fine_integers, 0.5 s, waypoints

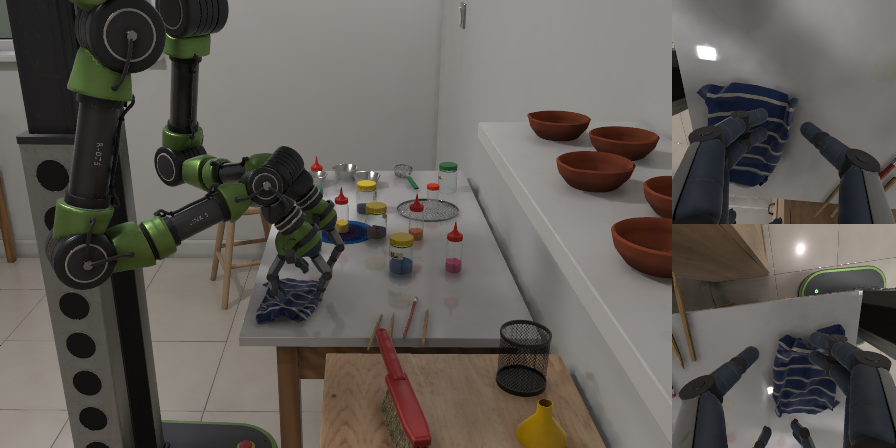R 338 -91 72, 0 -1 -100, -100 -1 0, 55, tips 0 -37 146, 12 36 147, -12 35 147. L 356 79 59, 0 0 -100, 100 8 0, 36, tips 0 27 146, 12 -26 147, -12 -26 147. Base. Camera 507 -1347 728, -7 93 -37, 100 7 -1
33813,-9124,7245,22325,-22022,32,5492,0,-3660,14592,1151,3558,14658,-1152,3525,14692,35595,7874,5902,-21281,-23091,73,3576,0,2705,14553,1151,-2611,14679,-1151,-2551,14693,0,0,0

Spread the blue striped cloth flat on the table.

33974,-8193,6444,21770,-22651,-142,4667,0,-3263,14595,1151,3254,14658,-1151,3140,14695,35841,7884,5104,-21553,-22814,-60,2848,0,2351,14552,1151,-2165,14678,-1152,-2247,14694,4,-14,1
